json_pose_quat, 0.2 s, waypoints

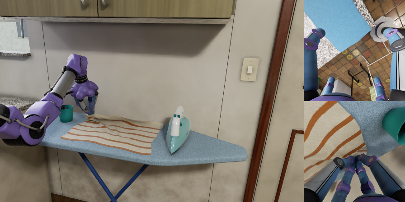R 723 -360 959, 28 -6 -96, 96 1 28, 0, tips 0 -10 181, 14 1 181, 2 9 183, -8 1 183. L 444 406 1199, 0 0 -100, 0 -100 0, 195, tips 0 110 179, 110 0 179, 0 -110 179, -110 0 179. Camera -268 -806 1345, 95 11 -30, 13 -99 3
{"right": {"position": [0.723, -0.360, 0.959], "rotation": [0.122, 0.699, 0.700, 0.079], "gripper": 0.000, "thumb": [0.000, -0.010, 0.181], "index": [0.014, 0.001, 0.181], "middle": [0.002, 0.009, 0.183], "ring": [-0.008, 0.001, 0.183]}, "left": {"position": [0.444, 0.406, 1.199], "rotation": [0.001, 1.000, 0.000, 0.000], "gripper": 0.195, "thumb": [0.000, 0.110, 0.179], "index": [0.110, 0.000, 0.179], "middle": [0.000, -0.110, 0.179], "ring": [-0.110, 0.000, 0.179]}}

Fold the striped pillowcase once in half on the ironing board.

{"right": {"position": [0.699, -0.357, 0.958], "rotation": [0.113, 0.752, 0.644, 0.086], "thumb": [0.000, 0.013, 0.167], "index": [-0.016, 0.000, 0.162], "middle": [0.000, -0.023, 0.163], "ring": [0.025, 0.000, 0.163]}, "left": {"rotation": [0.000, 1.000, 0.000, 0.000]}}
